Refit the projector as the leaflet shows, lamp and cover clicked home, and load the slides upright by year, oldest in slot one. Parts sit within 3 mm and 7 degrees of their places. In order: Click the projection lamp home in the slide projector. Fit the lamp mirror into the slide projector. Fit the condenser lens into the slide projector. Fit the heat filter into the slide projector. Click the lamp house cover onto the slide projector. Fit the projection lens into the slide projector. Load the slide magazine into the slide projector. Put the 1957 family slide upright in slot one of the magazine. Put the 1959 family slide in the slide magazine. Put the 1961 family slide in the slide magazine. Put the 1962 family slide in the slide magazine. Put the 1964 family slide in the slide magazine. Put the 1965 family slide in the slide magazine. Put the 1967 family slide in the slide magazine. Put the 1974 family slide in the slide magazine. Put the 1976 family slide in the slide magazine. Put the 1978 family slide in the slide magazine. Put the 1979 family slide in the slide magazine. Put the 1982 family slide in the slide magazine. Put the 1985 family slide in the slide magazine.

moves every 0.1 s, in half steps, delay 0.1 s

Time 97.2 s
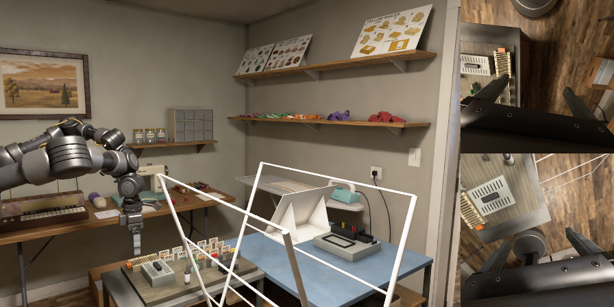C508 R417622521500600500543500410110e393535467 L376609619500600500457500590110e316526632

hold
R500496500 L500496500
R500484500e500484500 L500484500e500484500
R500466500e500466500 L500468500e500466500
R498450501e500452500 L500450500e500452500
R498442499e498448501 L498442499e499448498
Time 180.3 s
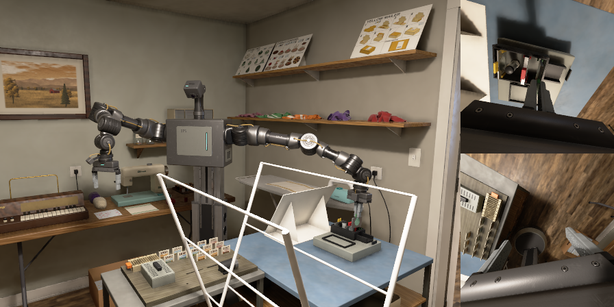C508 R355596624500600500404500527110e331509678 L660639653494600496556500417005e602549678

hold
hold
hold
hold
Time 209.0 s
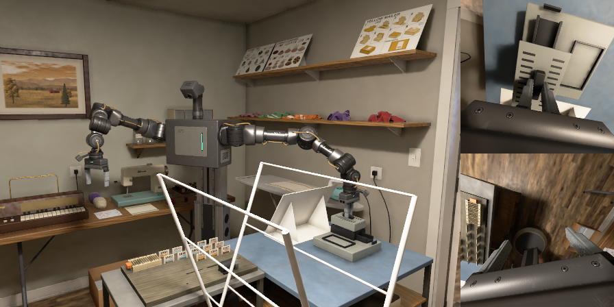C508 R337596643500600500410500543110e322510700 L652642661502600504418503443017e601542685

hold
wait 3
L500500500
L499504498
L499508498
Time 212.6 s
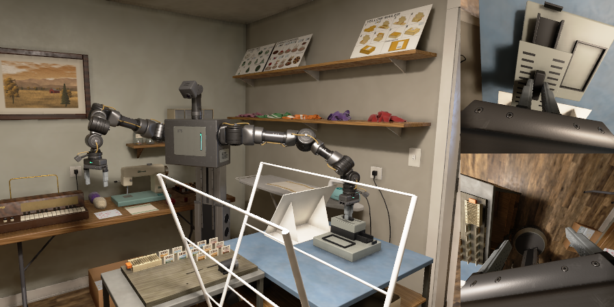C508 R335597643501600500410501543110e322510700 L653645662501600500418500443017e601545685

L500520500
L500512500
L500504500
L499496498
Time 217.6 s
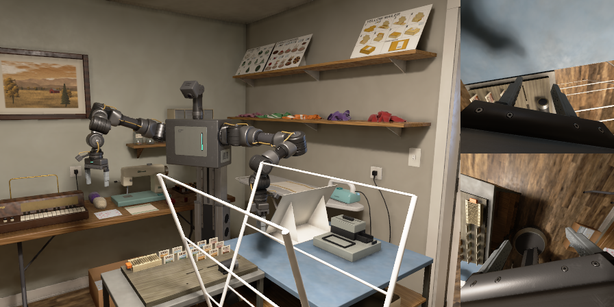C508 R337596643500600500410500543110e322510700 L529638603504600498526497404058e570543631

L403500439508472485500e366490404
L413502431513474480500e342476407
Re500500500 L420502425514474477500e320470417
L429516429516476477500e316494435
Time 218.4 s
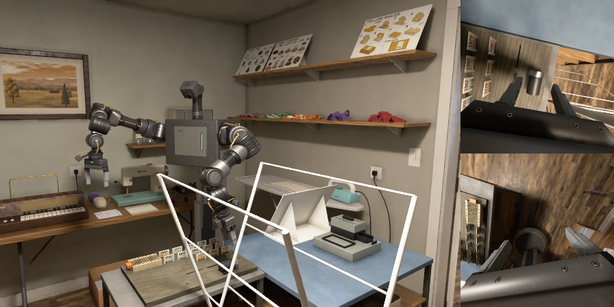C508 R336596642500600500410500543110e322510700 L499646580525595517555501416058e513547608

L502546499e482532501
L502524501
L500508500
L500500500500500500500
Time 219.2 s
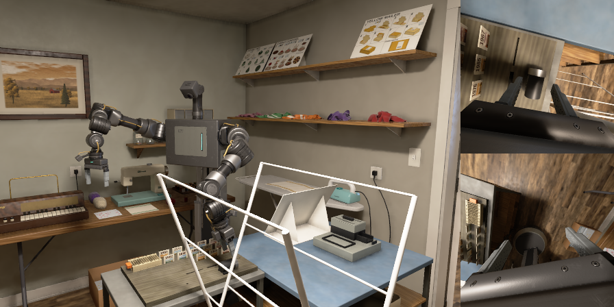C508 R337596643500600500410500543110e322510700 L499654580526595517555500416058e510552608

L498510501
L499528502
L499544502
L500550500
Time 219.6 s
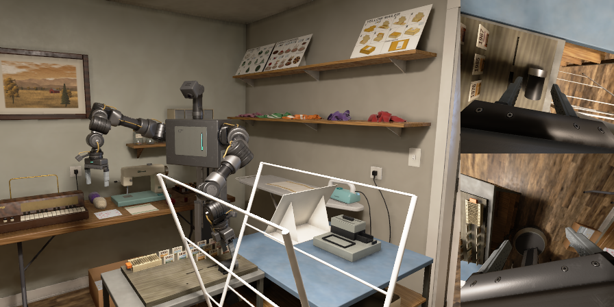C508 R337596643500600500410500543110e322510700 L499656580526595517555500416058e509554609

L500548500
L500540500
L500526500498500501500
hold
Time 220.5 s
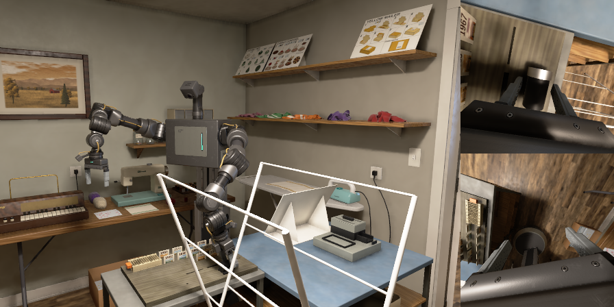C508 R337596643500600500410500543110e322510700 L499667580526595517555500416058e505562610

L501500502500500500460
L502500499500500500460
L500500500500500500460
L500498500500500500490
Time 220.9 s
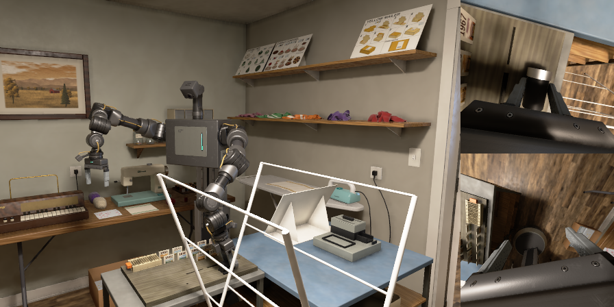C508 R337596643500600500410500543110e322510700 L499667580526595517555500416043e505563610

L500498500500500500490
L500498500500500500490
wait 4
L500476500
L500450500
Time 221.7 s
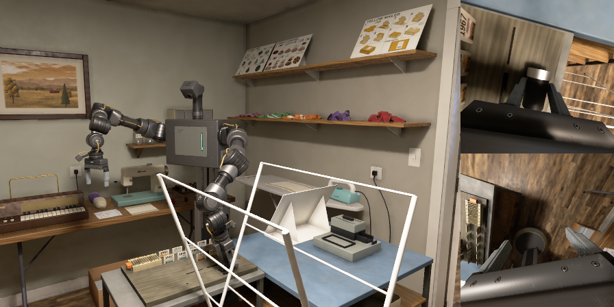C508 R337596643500600500410500543110e322510700 L499667580526595517555500416043e506562610

L500418500
L501400504
L507388508500502500500e545414491
L516392520500506500500e556412498
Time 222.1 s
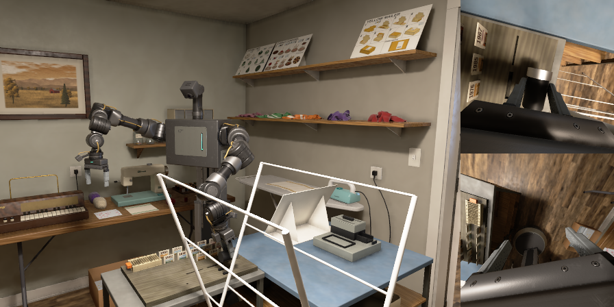C508 R337596642500600500410500543110e322510700 L499653580526595516555500416043e511552608

Re500496500 L542420544499514498500e579428508
L563454565499522498500e594440516
L583482578498528499500e605458526
L588490572498530499500e601472531
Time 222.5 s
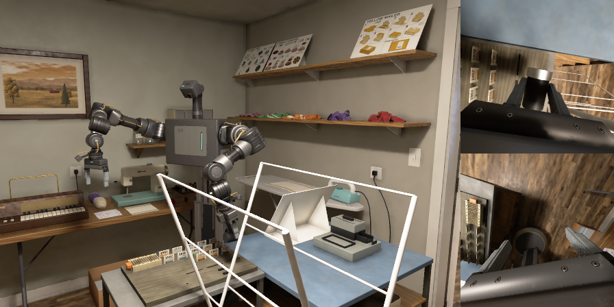C508 R336596643500600500410500543110e322510699 L506637588528595513547498412043e526537609

L599496561498530499500e612492540
L605498546496532499500
L610500528494532500500
L613502515494532500500
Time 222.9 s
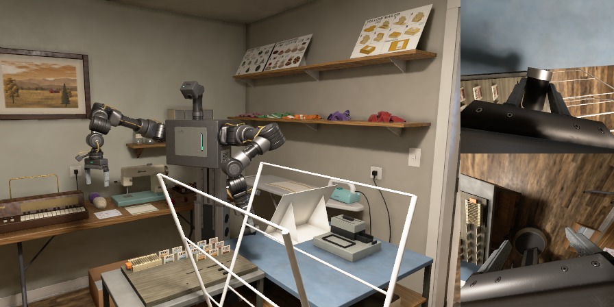C508 R337596643500600500410500543110e322510700 L525636600530595504527495404043e549534617

L615502508494530500500
L614500506494530502500
L615498508494530502500e608528600
L614496513496530501500e603532610
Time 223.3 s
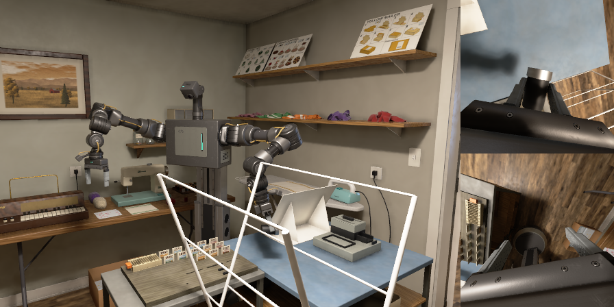C508 R337596642500600500410500543110e322510700 L548636602528596493506491401043e571536632

L613494517496530499500
L612490521498528499500
L612488526499528498500e564526613
L608486529502528499500e552516608
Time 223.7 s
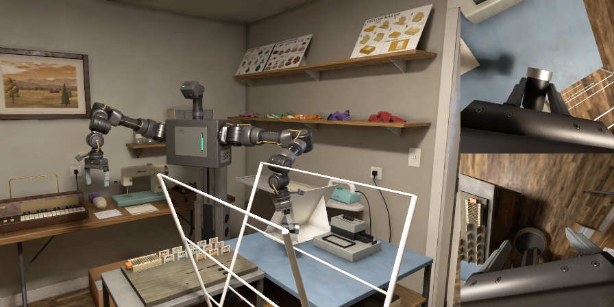C508 R337596643500600500410500543110e322510700 L574635605525596485484489402043e592544660

L610484535501526498500
L611482537501526498500
L607480538501526498500
L607482540503526497500
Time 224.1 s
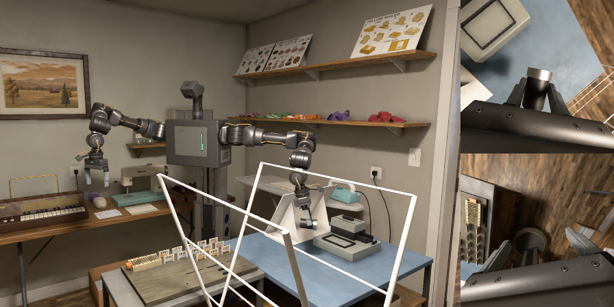C508 R337596642500600500410500543110e322510700 L593632610523596482468490406043e598546675

L607482540503526495500e512508571
L607482538503526495500e509504558
L607482540503526497500e506498550
L607482538503526497500e504492541
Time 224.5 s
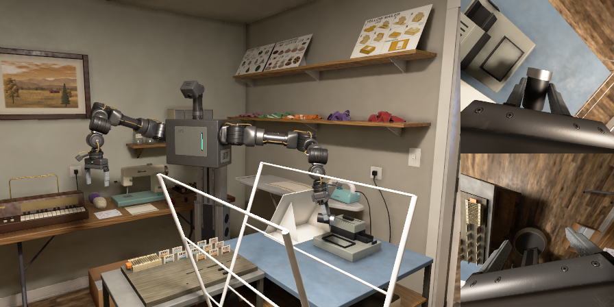C508 R337596643500600500410500543110e322510700 L618629619521596480449494414043e602546692

L607480538501526496500
L607480538501526496500
L607480538503526495500
L607480538503526495500
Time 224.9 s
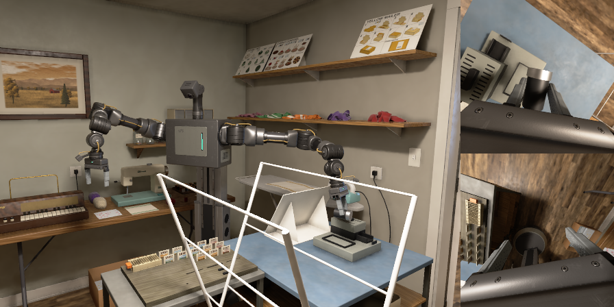C508 R337596643500600500410500543110e322509700 L639625626519596478435495424043e602543695

L602482537503524495500
L597484534501522496500
L584486530501520496500
L572488527501518496500
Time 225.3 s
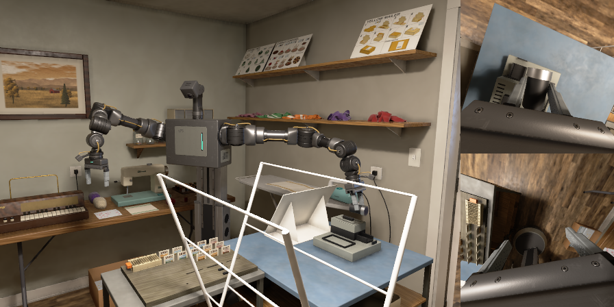C508 R337596643500600500410500543110e322509700 L659622633517595476423498436043e601540687

L554490520501512498500
L541492513501508498500
L523494506
L509496504501502498500
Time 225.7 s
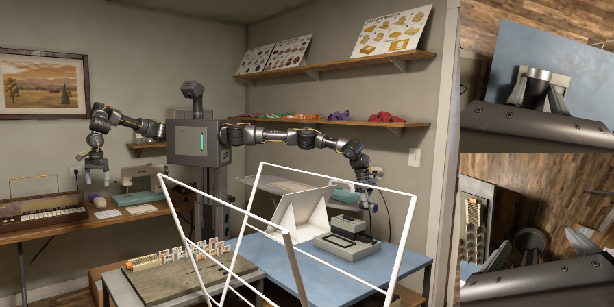C508 R337596642500600500410500543110e322509700 L670620636517595475418499443043e599542677

hold
hold
hold
R500504500 L498502501e499508496
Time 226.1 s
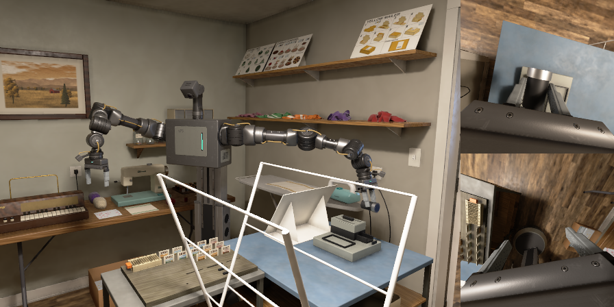C508 R337596643500600500410500543110e322509700 L670620637517595475418500443043e599541677

R500514500e500516500 L498514501e499518496
R500530500e500532500 L498528499e499532498
R498544501e498546501 L500544500e500542500
R498556501e498552499 L500554500e500550500
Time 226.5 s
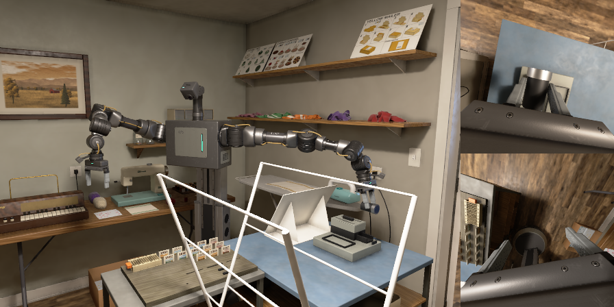C508 R337599643500600500410500543110e322512700 L670623637517595475418500443043e599545676

R498552501e498548499 L500550500e500548500
R500546500e500544500 L500544500e500544500
R500544500e500544500 L501542502e500544500
R501544502e500544500 L500542500e500544500
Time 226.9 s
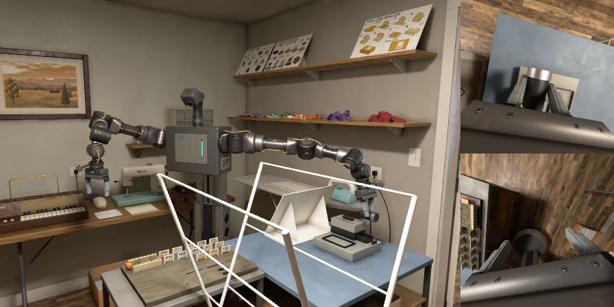C508 R337609642500600500410500543110e321522699 L670633637517595475418500443043e599554676

R499544502e500544500 L500542500e500544500
R498544501e500546500 L498544501e500546500
R498544501e500546500 L498542501e500546500
R500542500e500544500 L500540500e500544500
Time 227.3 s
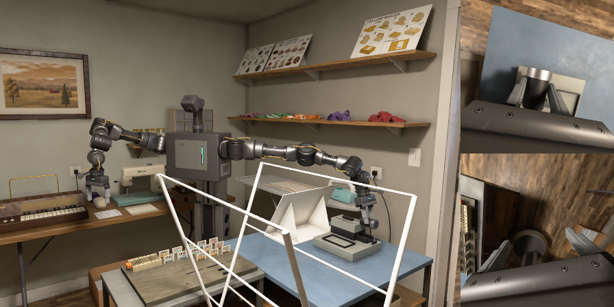C508 R337618643500600500410500543110e321531699 L670642637517595475418500443043e599563676

R500532500e502536501 L501532502e499540498
R500518500 L500516500
hold
L498498501
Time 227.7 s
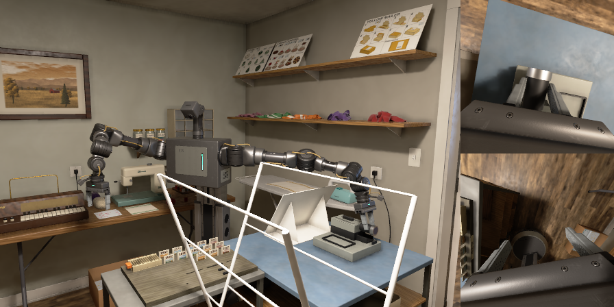C508 R337625642500600500410500543110e322539700 L670649637517595475418500443043e599571676

hold
hold
hold
L500502500
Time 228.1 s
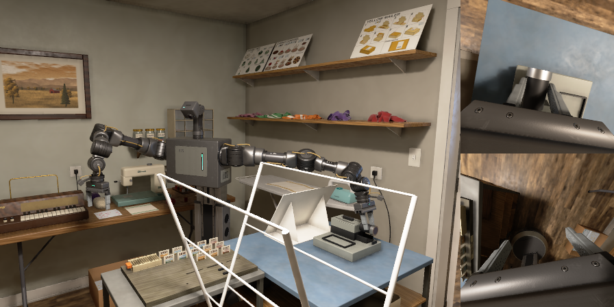C508 R337625643500600500410500543110e322538699 L670649637517595475418500443043e599571676

L499504502
L497508503
L497508505498500501500
L499508504
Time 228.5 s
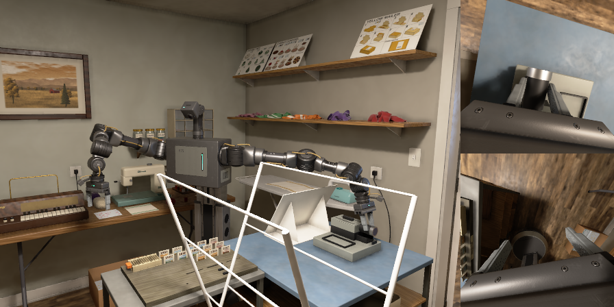C508 R337625642500600500410500543110e322538699 L670650637517595475418500443043e599571677

L497510505498502499500
L497510503
L497510505
L499510502
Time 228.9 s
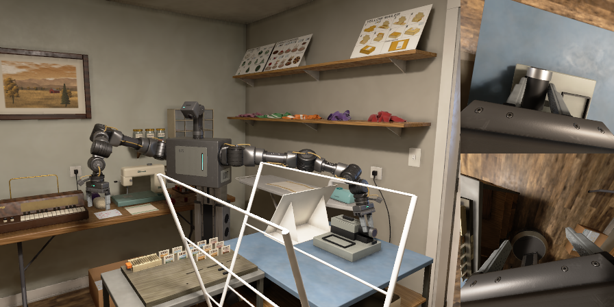C508 R337625643500600500410500543110e322538699 L669652638517595474417500444043e600572681

L501510502
L500510500
L498510501
L498510501
